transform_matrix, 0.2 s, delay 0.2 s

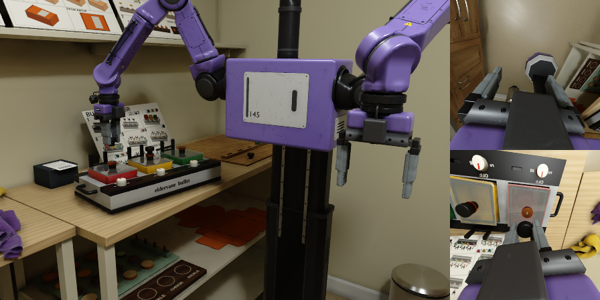R 262 -535 206, 0 1 -100, 99 10 0, 32. L 441 340 271, 0 0 -100, 0 -100 0, 94. Base. Camera 1078 453 472, -81 -53 -24, -55 84 1
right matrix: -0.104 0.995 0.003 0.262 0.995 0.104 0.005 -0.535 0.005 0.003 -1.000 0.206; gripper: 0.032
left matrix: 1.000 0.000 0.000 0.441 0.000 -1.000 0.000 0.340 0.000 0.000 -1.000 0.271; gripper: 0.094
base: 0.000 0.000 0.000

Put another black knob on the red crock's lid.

right matrix: -0.095 0.995 0.000 0.270 0.995 0.095 -0.003 -0.531 -0.003 -0.001 -1.000 0.194; gripper: 0.000
left matrix: 1.000 0.000 0.000 0.441 0.000 -1.000 0.001 0.340 0.000 -0.001 -1.000 0.271
base: 0.000 0.000 0.001
